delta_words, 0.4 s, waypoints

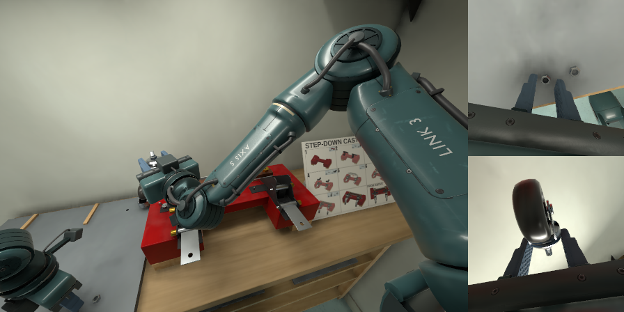R -197 207 327, -69 0 73, -73 0 -69, 43. L -380 478 135, 0 100 0, 96 0 -27, 28. Base. Head -15 31. Camera 520, 0 52 86, 100 0 0

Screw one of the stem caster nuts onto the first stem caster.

R up 1 tipaway 0 close 9 L left 1 down 12 away 1 tipaway 0 close 28 B500500500
